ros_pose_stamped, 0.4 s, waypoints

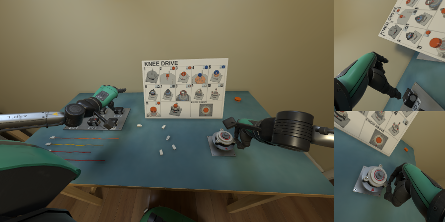R 446 -111 67, -2 0 -100, 100 9 -2, 4, tips 16 32 107, 18 58 107, 6 44 69, -10 41 61, -21 40 55. L 458 435 133, 63 32 -70, -77 24 -59, 69, tips 15 12 123, 15 -101 125, 7 -43 75, -10 -40 66, -21 -39 60. Base. Head 22 36. Camera 135 32 451, 67 30 -68, 37 -93 -5
right_pose: {position: {x: 0.4459, y: -0.1112, z: 0.0674}, orientation: {x: -0.673, y: -0.740, z: 0.006, w: 0.006}}
right_gripper: {position: 0.0035}
right_thumb: {thumb_x: 0.0163, thumb_y: 0.0323, thumb_z: 0.1067}
right_index: {index_x: 0.0184, index_y: 0.0582, index_z: 0.1068}
right_middle: {middle_x: 0.0065, middle_y: 0.0435, middle_z: 0.0687}
right_ring: {ring_x: -0.0098, ring_y: 0.0405, ring_z: 0.0608}
right_little: {little_x: -0.0210, little_y: 0.0400, little_z: 0.0551}
left_pose: {position: {x: 0.4585, y: 0.4347, z: 0.1325}, orientation: {x: -0.611, y: 0.692, z: -0.095, w: 0.373}}
left_gripper: {position: 0.0693}
left_thumb: {thumb_x: 0.0153, thumb_y: 0.0121, thumb_z: 0.1230}
left_index: {index_x: 0.0150, index_y: -0.1011, index_z: 0.1251}
left_middle: {middle_x: 0.0066, middle_y: -0.0433, middle_z: 0.0746}
left_ring: {ring_x: -0.0097, ring_y: -0.0401, ring_z: 0.0662}
left_little: {little_x: -0.0212, little_y: -0.0394, little_z: 0.0600}
base: {forward: 0.0000, left: 0.0000, turn_left: 0.000}
head: {pan: 0.384, tilt: 0.627}

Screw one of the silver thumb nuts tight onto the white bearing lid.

right_pose: {position: {x: 0.4448, y: -0.1089, z: 0.0674}, orientation: {x: -0.932, y: -0.363, z: 0.002, w: 0.002}}
right_gripper: {position: 0.0005}
right_thumb: {thumb_x: 0.0200, thumb_y: 0.0464, thumb_z: 0.0989}
right_index: {index_x: 0.0204, index_y: 0.0482, index_z: 0.1011}
right_middle: {middle_x: 0.0065, middle_y: 0.0436, middle_z: 0.0635}
right_ring: {ring_x: -0.0098, ring_y: 0.0416, ring_z: 0.0569}
right_little: {little_x: -0.0213, little_y: 0.0416, little_z: 0.0516}
left_pose: {position: {x: 0.4593, y: 0.4356, z: 0.1317}, orientation: {x: -0.611, y: 0.692, z: -0.095, w: 0.373}}
left_gripper: {position: 0.0696}
left_thumb: {thumb_x: 0.0152, thumb_y: 0.0124, thumb_z: 0.1234}
left_index: {index_x: 0.0150, index_y: -0.1052, index_z: 0.1242}
left_middle: {middle_x: 0.0066, middle_y: -0.0433, middle_z: 0.0747}
left_ring: {ring_x: -0.0097, ring_y: -0.0401, ring_z: 0.0655}
left_little: {little_x: -0.0210, little_y: -0.0394, little_z: 0.0600}
base: {forward: 0.0001, left: 0.0000, turn_left: 0.000}
